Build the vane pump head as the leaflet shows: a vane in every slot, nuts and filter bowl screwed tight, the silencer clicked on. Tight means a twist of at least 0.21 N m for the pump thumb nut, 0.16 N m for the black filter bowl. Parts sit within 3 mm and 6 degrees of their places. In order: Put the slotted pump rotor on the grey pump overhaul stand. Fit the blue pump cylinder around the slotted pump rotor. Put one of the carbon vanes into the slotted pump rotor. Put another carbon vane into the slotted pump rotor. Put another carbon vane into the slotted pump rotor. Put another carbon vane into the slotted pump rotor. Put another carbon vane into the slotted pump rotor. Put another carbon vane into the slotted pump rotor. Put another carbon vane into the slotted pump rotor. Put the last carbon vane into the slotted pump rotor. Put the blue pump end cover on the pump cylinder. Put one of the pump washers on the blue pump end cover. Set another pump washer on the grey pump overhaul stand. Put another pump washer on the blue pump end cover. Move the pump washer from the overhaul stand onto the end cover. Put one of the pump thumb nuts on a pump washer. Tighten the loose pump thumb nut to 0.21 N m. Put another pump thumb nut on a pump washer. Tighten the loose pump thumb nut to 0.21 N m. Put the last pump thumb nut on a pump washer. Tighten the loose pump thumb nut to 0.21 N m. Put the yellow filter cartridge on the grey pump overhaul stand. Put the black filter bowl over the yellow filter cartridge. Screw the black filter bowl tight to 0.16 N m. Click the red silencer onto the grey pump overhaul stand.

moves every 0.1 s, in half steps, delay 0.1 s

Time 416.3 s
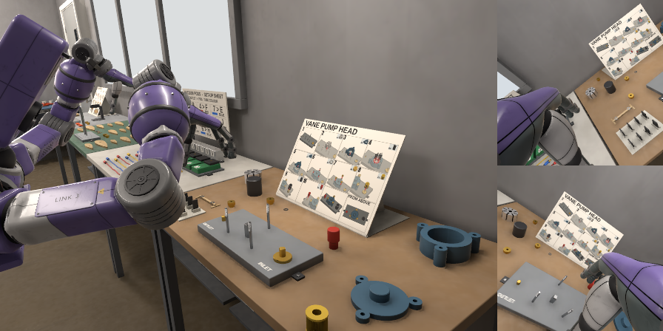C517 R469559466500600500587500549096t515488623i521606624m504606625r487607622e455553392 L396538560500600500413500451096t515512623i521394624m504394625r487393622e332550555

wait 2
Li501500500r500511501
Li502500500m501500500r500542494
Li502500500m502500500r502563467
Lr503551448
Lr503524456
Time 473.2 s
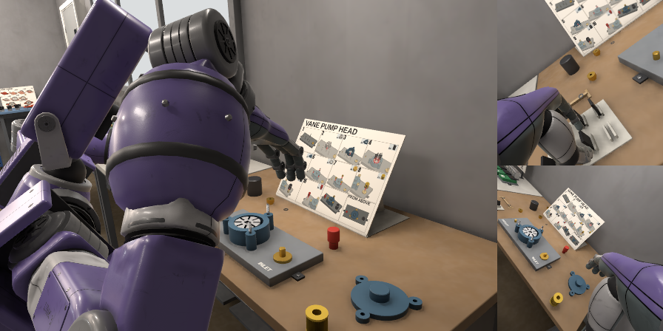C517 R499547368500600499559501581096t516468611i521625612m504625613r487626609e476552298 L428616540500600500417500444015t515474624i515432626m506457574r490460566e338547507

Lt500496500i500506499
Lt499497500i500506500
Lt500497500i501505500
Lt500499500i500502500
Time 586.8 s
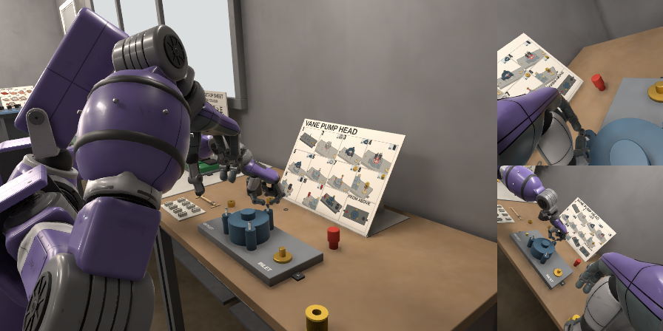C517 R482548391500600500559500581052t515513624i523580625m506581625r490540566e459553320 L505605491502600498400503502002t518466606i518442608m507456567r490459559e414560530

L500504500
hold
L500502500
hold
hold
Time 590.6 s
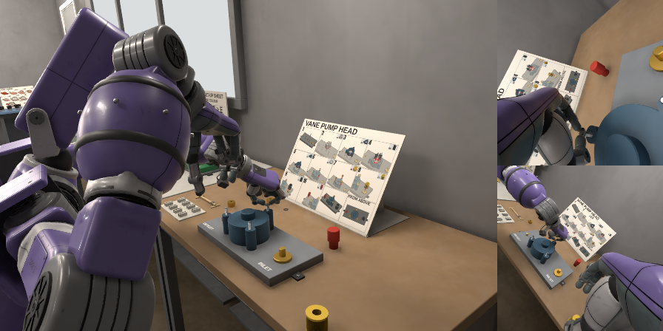C517 R482548391500600500559500581052t515513624i523580625m506581625r490540566e459553320 L505604491503592540400502503002t518466606i518441608m507456567r490459560e422552522

Li500503498
Lt500499500i500501500m500500501r500500501
Lt500501500i500499500
Lt500502500i500499500
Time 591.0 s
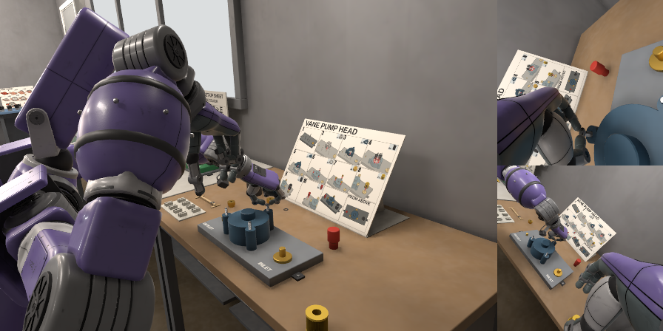C517 R482548391500600500559500581052t515513624i523580625m506581625r490540566e459553320 L505604491503592540400502503002t518466606i518441608m507456567r490458560e422552522

Lt500503500i500498500
Lt500503500i500497500
Lt500506501i499494500m500501501r500501501
Lm500501504r500501503
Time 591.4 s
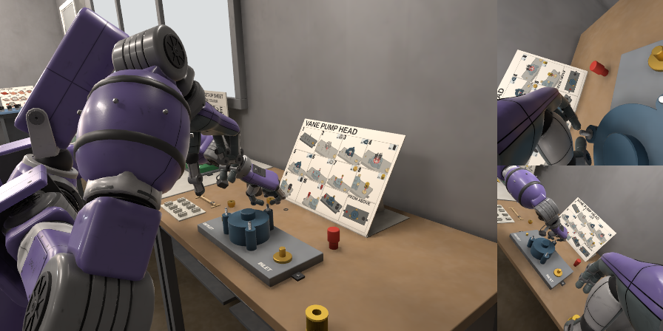C517 R482548391500600500559500581052t515513624i523580625m506581625r490540566e459553320 L505604491503592540400502503008t518470606i518437608m507456568r490459560e422552522

Lt500503500m500501505r500501504
Lm500500505r500501504
L500498500
L492486503500502500500r500500502
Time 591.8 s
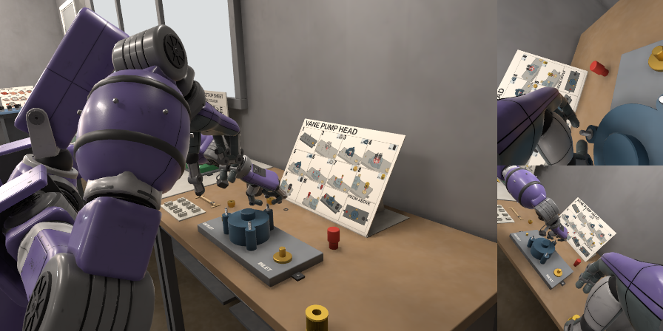C517 R482548391500600500559500581052t515513624i523580625m506581625r490540566e459553320 L505604491503592540400502503012t518473606i517434608m507457573r490460565e422552522

L481474505497504501500
L452474513494514504500
L425484519491524505500e425490558
L404492528489530506500e401498568
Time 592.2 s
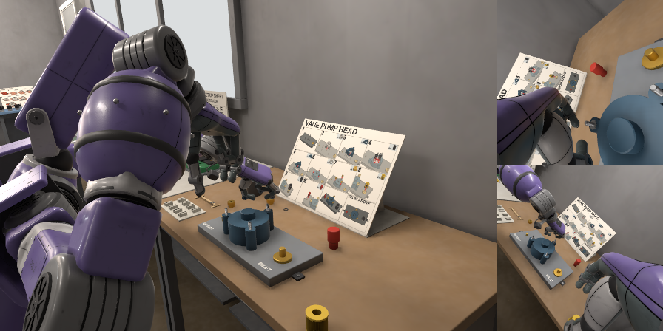C517 R482548391500600500559499581052t515513624i523580625m506581625r490540566e459553320 L496599494505593537401501513012t518473606i517434608m507456574r490460566e413550530

L391498533485534509500m500500501e381504568
L387500534485534509500e374510559
L387496534484534508500e368514548
L387496534484536508500e365516534
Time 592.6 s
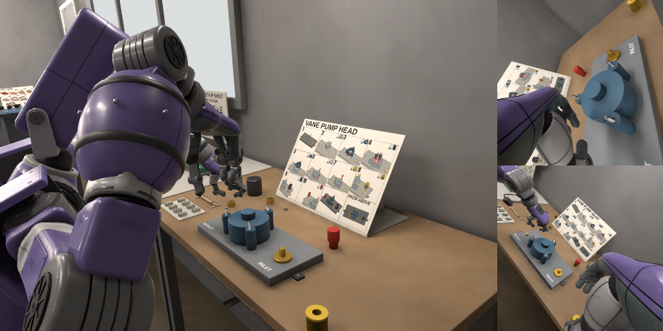C517 R482548391500600500558499581052t515513624i523580625m506581625r490540566e459553320 L473599500508596526407498536012t518473606i517434608m507457574r490460566e387552543

L388498536485536509500
L391502533485536509500
L390502531485536511500
L391508529485536511500
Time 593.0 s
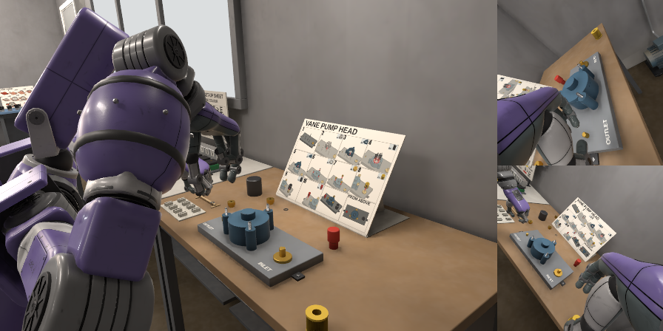C517 R482548391500600500559500581052t515513624i523580625m506581625r490540566e459553320 L450599507508599514419498559012t518473606i517434608m507457574r490460566e360556545

L391516533485536509500
L405536531485534509500
L424554527485532509500
L454560518488526508500
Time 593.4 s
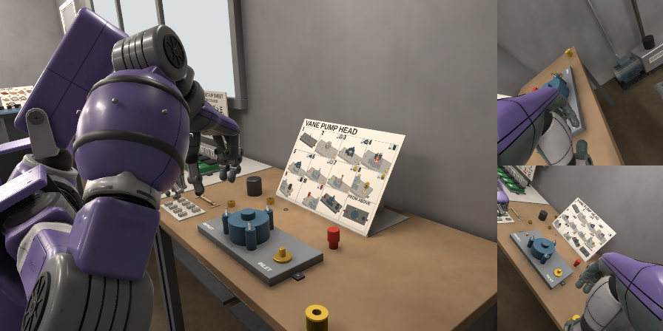C517 R482548391500600500559499581052t515513624i523580625m506581625r490540566e459553320 L430605512504600502436501577012t518473606i517434608m507457574r490460566e342561542

L477556510491520507500
L492536503
L497514501499504502500
hold
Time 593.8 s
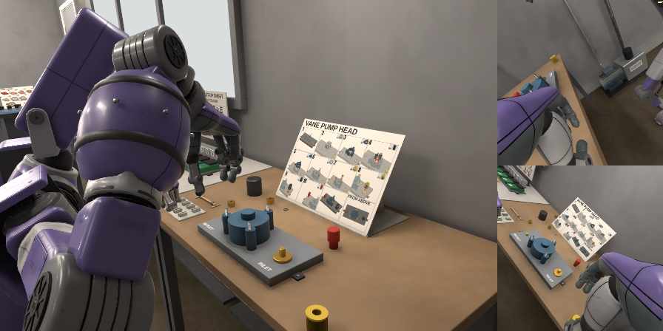C517 R482548391500600500559500581052t515513624i523580625m506581625r490540566e459553320 L427613514501600498444502583012t518473606i517434608m507457574r490460566e342562542

hold
B501500500
B507503500
B518508499
B532514499
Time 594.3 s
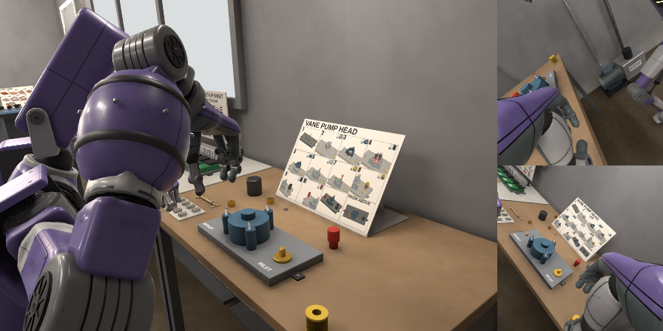C517 R482548392501600501559499581052t515513624i523580625m506581625r490540566e461553323 L427613515501600499444502583012t518473606i517434608m507457574r490460566e344562545

B544519499
B552523499
B556525498
B557525498
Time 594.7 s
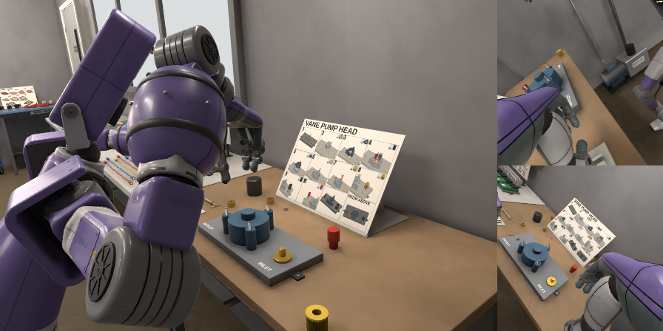C517 R495548408500600500559499581052t515513624i523580625m506581625r490540566e474553340 L441613531501600498444502583012t518473606i517434608m507457574r490460566e358562563

B553522498
B547520498
B536516499
B525511499
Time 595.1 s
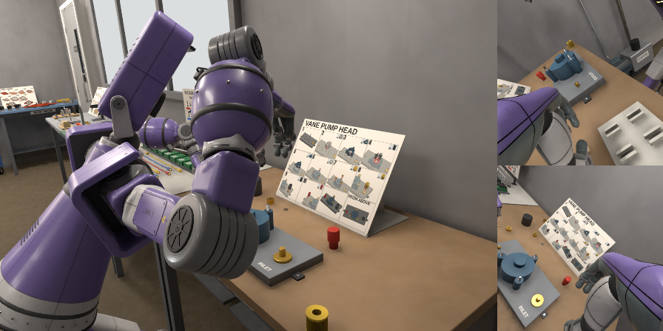C517 R510548426500600500559500581052t515513624i523580625m506581625r490540566e487553357 L456613550501600498445502583012t518473606i517434608m507457574r490460566e373562580

hold
hold
hold
hold
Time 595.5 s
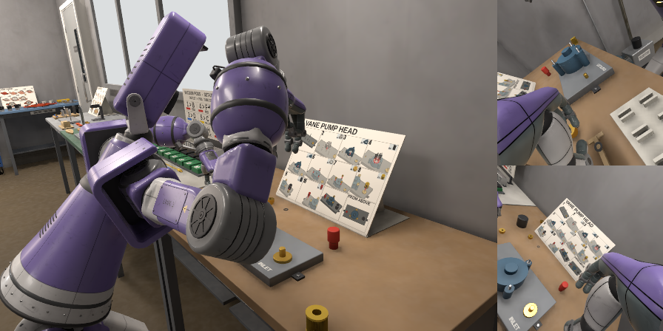C517 R512548429500600500559500580052t515513624i523580625m506581625r490540566e489553359 L459613553501600498445502583012t518473606i517434608m507457574r490460566e374562582

hold
hold
hold
hold
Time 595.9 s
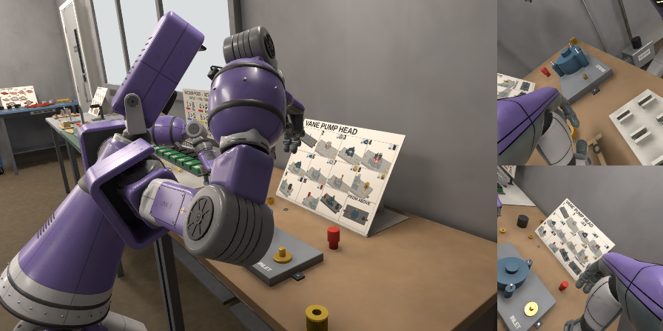C517 R512548430500600500559500580052t515513624i523580625m506581625r490540566e489553359 L458613553501600498445502583012t518473606i517434608m507457574r490460566e374562582

L497520501t500499500i500501500
L496540505t500496499i501504498m500500499r500500499
L496552505t500499500i500502499m499500500r499500500
L497550503t500495498i501505498m500500498r500500498
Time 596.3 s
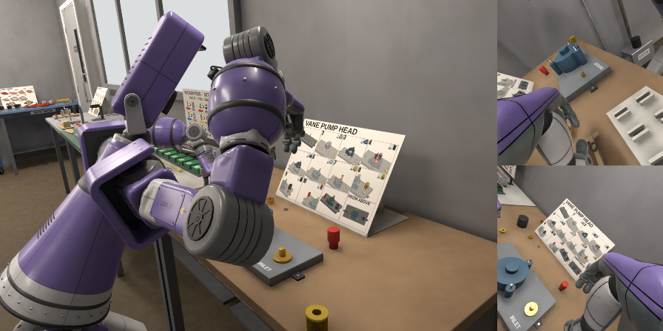C517 R512548430500600500559500580052t515513624i523580625m506581625r490540566e489553359 L458618553501600498445502583009t518471606i518436607m507457574r490460566e374563582

L498532499t500501500i500500501m500500501r500500501
L500510500t500497499i500503499m500500499r500500499
Lt500502501i500498501m500500501r500500501
Lt500501501i500498501
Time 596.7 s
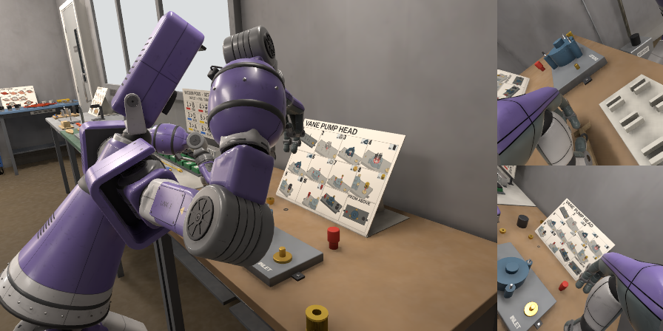C517 R512548430500600500559500580052t515513624i523580625m506581625r490540566e489553359 L458624554501600498445502583006t518468605i518438607m506457573r490460565e375564582

L500500500
L500506500498498499500
L501510498
L500510500
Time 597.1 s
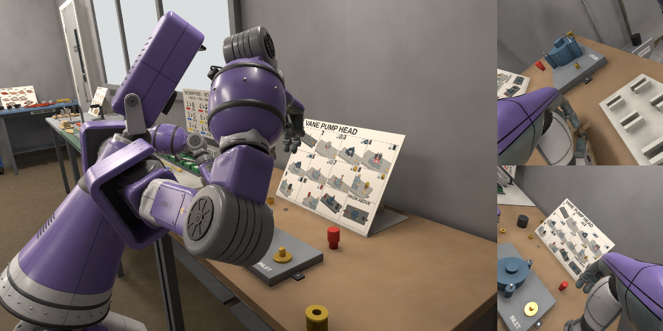C517 R512548430500600500559500580052t515513624i523580625m506581625r490540566e489553359 L458625553502600497444503583009t518470606i518436608m506457574r490460566e374564582

L500510500
L500508500
L500506500
L500504500
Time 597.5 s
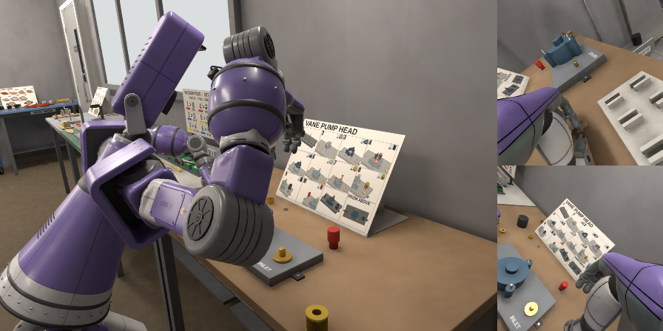C517 R512548430500600500559500580052t515513624i523580625m506581625r490540566e489553359 L458627553502600497444503583009t518470606i518436608m506457574r490460566e375564582

L500506500
L500506500
L500500500
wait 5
Lt500497501i500503500
L500502500t500495500i500505500
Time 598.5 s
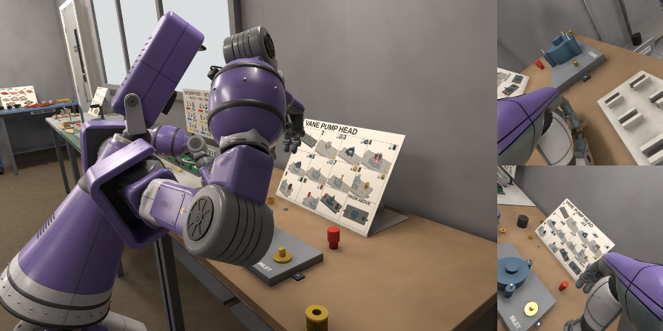C517 R512548430500600500559500580052t515513624i523580625m506581625r490540566e489553359 L458627553502600497444503583008t518470606i518436608m506457574r490460566e375564582

L500504500i500505500
Li501505500
Lt500500501i500502500
Lt500501499i500502499m500500499
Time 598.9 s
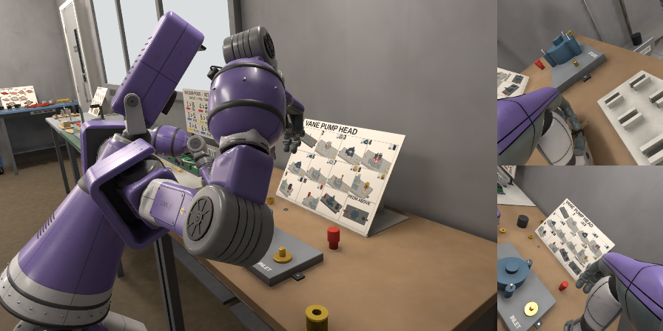C517 R512548429500600500559500580052t515513624i523580625m506581625r490540566e489553359 L458627553502600497444503583003t518466606i518440608m506457574r490460566e375564582

Lt500499498i500503498m500500497r500500497
L499502502
L499494502t500497499i500504499m500500497r500500497
L500486500m500500497r500500497
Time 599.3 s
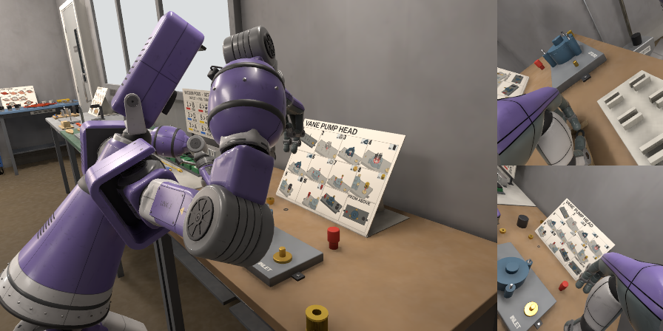C517 R512548430500600500559500580052t515513624i523580625m506581625r490540566e489553359 L458627554501600497444503583003t518467606i518440608m507457571r490460563e375564582

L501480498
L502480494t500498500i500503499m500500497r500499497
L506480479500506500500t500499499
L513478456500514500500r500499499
